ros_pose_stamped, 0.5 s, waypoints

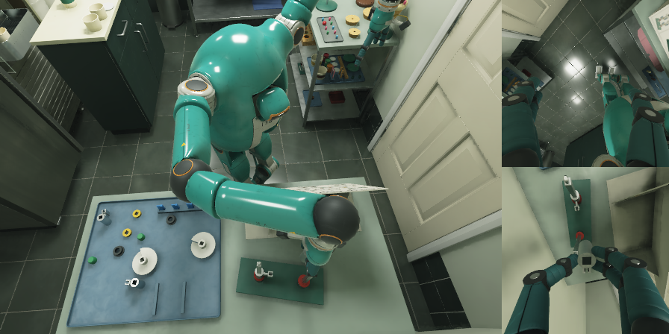R 536 -364 315, -1 0 -100, -55 83 0, 15, tips 0 -17 144, 12 17 146, -12 15 146. L 300 321 360, 0 0 -100, 0 -100 0, 126, tips 0 75 145, 12 -74 147, -12 -74 147. Base. Camera 540 -544 939, -36 37 -86, 75 66 -3
right_pose: {position: {x: 0.5364, y: -0.3643, z: 0.3150}, orientation: {x: 0.288, y: -0.958, z: -0.001, w: 0.003}}
right_gripper: {position: 0.0154}
right_thumb: {thumb_x: 0.0000, thumb_y: -0.0167, thumb_z: 0.1445}
right_index: {index_x: 0.0115, index_y: 0.0167, index_z: 0.1461}
right_middle: {middle_x: -0.0115, middle_y: 0.0147, middle_z: 0.1463}
left_pose: {position: {x: 0.3003, y: 0.3205, z: 0.3598}, orientation: {x: 1.000, y: -0.001, z: 0.001, w: 0.000}}
left_gripper: {position: 0.1261}
left_thumb: {thumb_x: 0.0000, thumb_y: 0.0751, thumb_z: 0.1455}
left_index: {index_x: 0.0115, index_y: -0.0741, index_z: 0.1465}
left_middle: {middle_x: -0.0115, middle_y: -0.0741, middle_z: 0.1465}
base: {forward: 0.0000, left: 0.0000, turn_left: 0.000}

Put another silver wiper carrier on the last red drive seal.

right_pose: {position: {x: 0.5617, y: -0.3559, z: 0.3108}, orientation: {x: 0.290, y: -0.957, z: -0.001, w: 0.002}}
right_gripper: {position: 0.0007}
right_thumb: {thumb_x: 0.0000, thumb_y: 0.0034, thumb_z: 0.1352}
right_index: {index_x: 0.0115, index_y: 0.0001, index_z: 0.1396}
right_middle: {middle_x: -0.0115, middle_y: -0.0018, middle_z: 0.1394}
left_pose: {position: {x: 0.3000, y: 0.3207, z: 0.3601}, orientation: {x: 1.000, y: -0.001, z: 0.002, w: 0.001}}
base: {forward: 0.0001, left: 0.0000, turn_left: 0.000}
